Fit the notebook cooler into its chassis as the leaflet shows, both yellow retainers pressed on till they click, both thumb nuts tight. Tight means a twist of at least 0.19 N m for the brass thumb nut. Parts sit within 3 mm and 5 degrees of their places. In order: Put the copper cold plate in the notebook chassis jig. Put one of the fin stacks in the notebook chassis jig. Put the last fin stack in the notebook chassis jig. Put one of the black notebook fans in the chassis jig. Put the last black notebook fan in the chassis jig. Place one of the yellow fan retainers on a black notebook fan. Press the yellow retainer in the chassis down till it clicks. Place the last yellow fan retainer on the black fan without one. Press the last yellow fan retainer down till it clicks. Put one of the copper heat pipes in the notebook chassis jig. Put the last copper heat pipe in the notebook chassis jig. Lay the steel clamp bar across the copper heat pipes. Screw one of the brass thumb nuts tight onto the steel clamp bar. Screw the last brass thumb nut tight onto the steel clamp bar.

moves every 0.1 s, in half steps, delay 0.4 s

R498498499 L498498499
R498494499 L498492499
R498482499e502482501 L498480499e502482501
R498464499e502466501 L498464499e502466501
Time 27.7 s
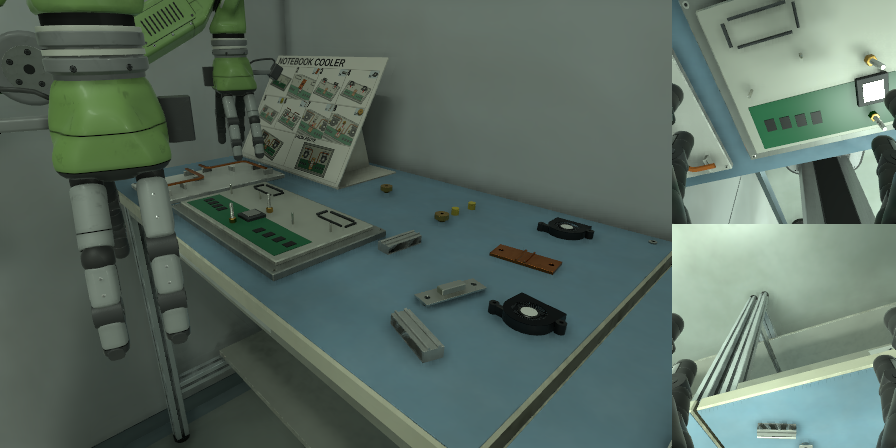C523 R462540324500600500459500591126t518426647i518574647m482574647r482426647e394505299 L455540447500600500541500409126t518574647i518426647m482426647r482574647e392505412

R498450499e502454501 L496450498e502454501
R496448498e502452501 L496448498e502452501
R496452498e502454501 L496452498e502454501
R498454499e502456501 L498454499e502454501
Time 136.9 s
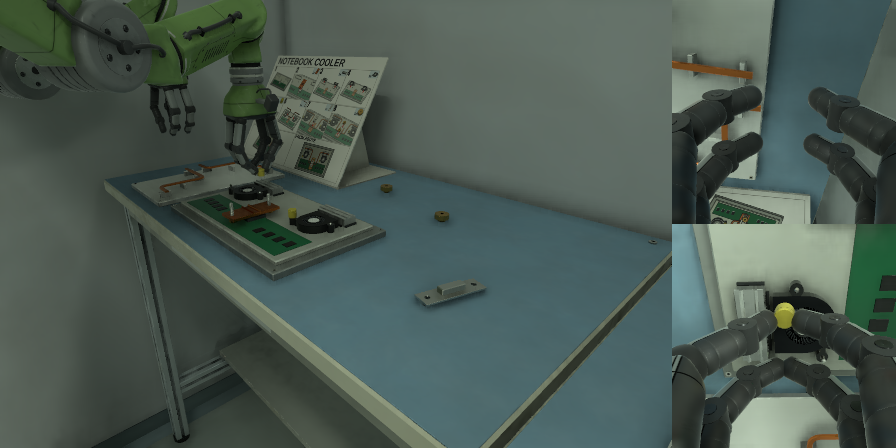C523 R458552454501600500425500434008t519489647i518513647m482505646r482494646e430499382 L404543506500600500426500567029t518523646i518478647m482477646r482523646e366507444

R494516499
hold
hold
hold
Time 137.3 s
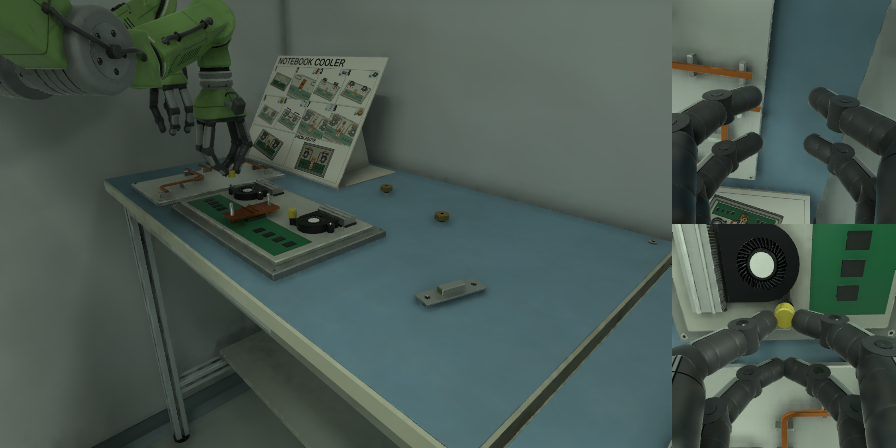C523 R444554458500600500425500434008t519489647i518513647m482505646r482494646e425500383 L404543506500600500426500567029t518523646i518478647m482477646r482523646e366507444

hold
hold
hold
R502498496
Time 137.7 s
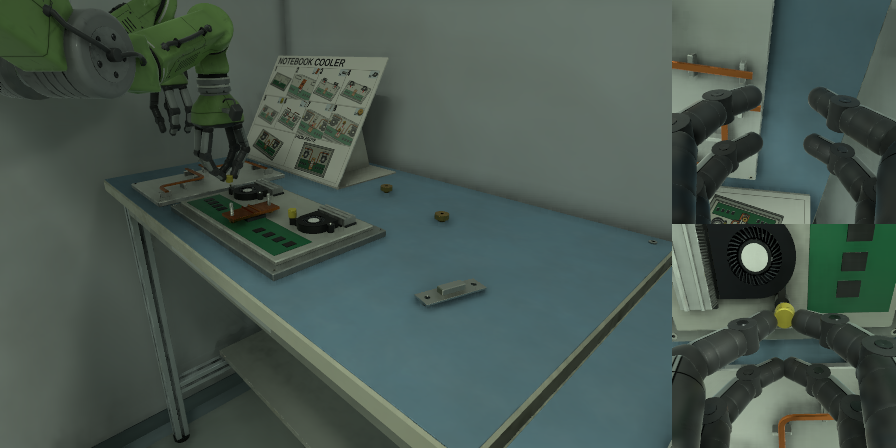C523 R443556458500600500425500434008t519489647i518513647m482505646r482494646e425501383 L404542506500600500426500567029t518523646i518478647m482477646r482523646e366507444

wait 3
R501504498
R500510500
R500514500
R501514498
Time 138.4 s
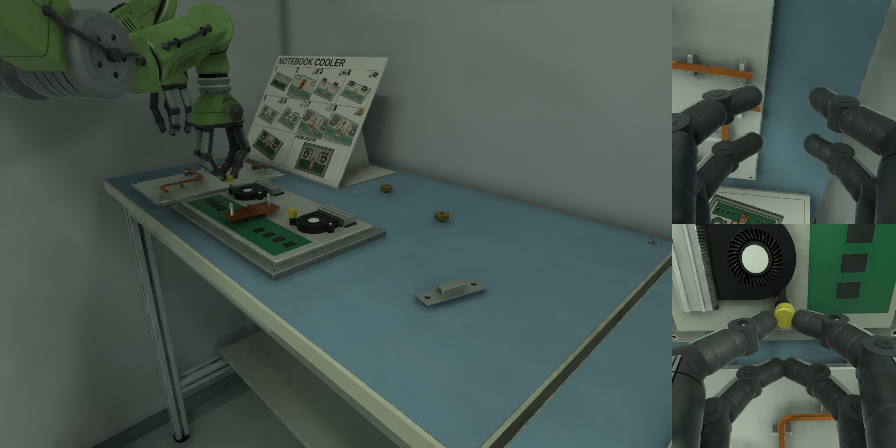C523 R443556458500600500425500434008t519489647i518513647m482505646r482494646e425501383 L404543506500600500426500567029t518523646i518478647m482477646r482523646e366507444

R501510498
R499506497
hold
hold
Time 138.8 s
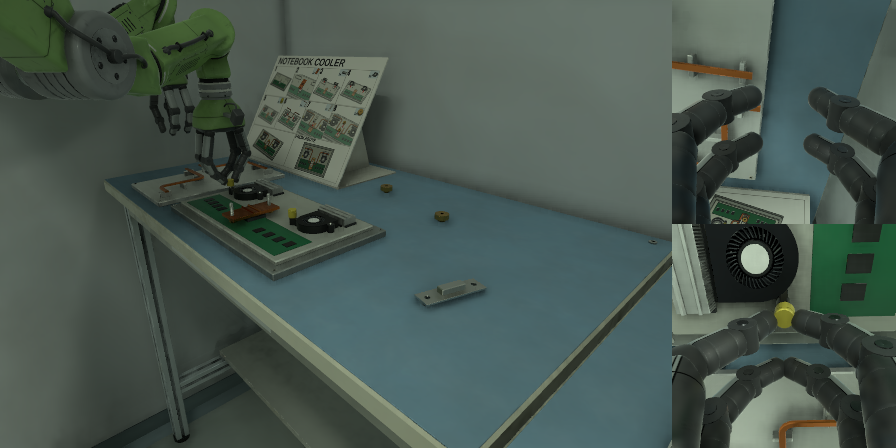C523 R444559458500600500425500434008t519489647i518513647m482505646r482494646e425501383 L404543506500600500426500567029t518523646i518478647m482477646r482523646e366507444

Rt500507497i500490496m500491496r500509496
Rt500502499i500496499m500497499r500503499
Rt500499500i500501500m500501500r500499500
Rt500498500i500501500m500501500r500499500
